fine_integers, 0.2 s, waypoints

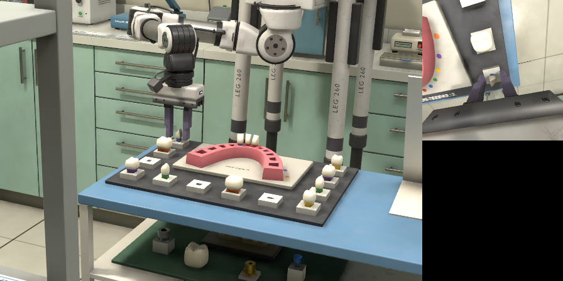R 666 -57 40, 0 0 -100, 9 -100 0, 33. Camera 2031 738 554, -84 -44 -32, -47 88 3
66640,-5728,3993,-31361,-1347,19,3252

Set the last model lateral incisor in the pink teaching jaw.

66638,-5725,4000,-31360,-1345,12,952
